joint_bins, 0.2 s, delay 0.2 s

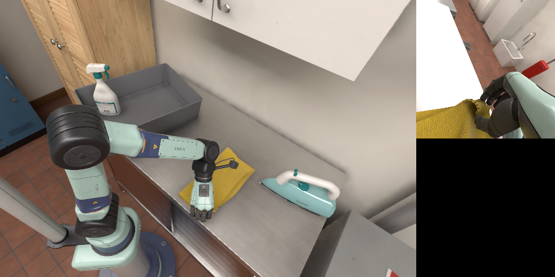R joints -4 10 19 116 -38 77 133, 373 15 28, 0 -3 -100, -6 -100 3, 27, tips 15 26 124, 21 68 125, 4 68 125, -13 68 122, -28 70 109. Camera 290 -301 807, 12 64 -76, 99 -9 8

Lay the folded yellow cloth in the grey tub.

134 122 123 132 125 122 116 71 128 128 128 128 128 128 128 128 128 128 128 128 128 128 128
